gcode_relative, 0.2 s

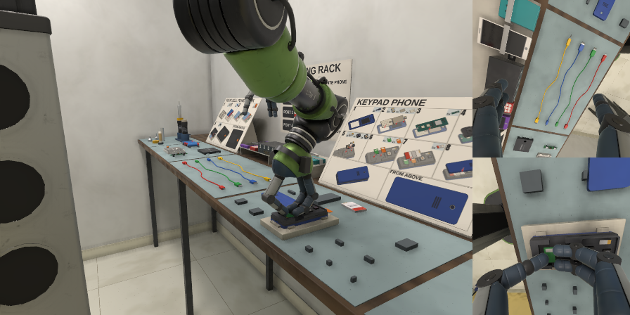R 331 -128 29, -7 2 -100, 96 -26 -7, 6, tips 0 -12 129, 12 11 131, -12 11 131. L 636 237 218, -10 0 -100, -100 0 10, 126, tips 0 75 145, 12 -74 147, -12 -74 147. Base. Camera -132 -477 280, 66 72 -21, 74 -68 -2

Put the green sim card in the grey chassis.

T1 G91 G1 X-0.7 Y0.7 Z0.7 A0.0 B0.0 C0.0 S0.0
